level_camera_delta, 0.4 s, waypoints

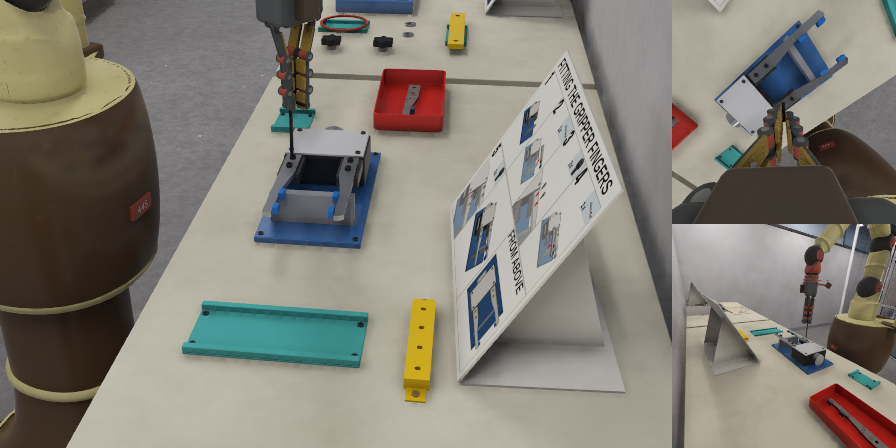R -71 513 1269, 0 100 1, -69 0 -72, 4. Base. Camera 691, -1 50 86, 100 1 0

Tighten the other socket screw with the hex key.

R501498500500420500496 B500500500
